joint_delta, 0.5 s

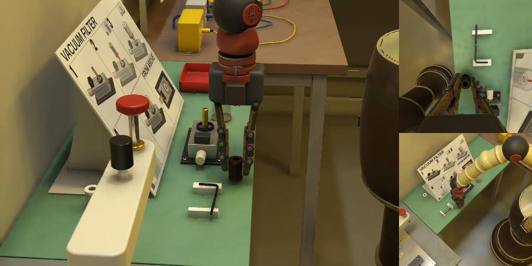R joints -52 23 30 93 0 34 -52, 373 445 43, 0 0 -100, 97 24 0, 24. Torso joints 255. Camera 76 1458 616, 31 -84 -44, -94 -33 -1

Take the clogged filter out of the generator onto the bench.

R500501501500500498499495
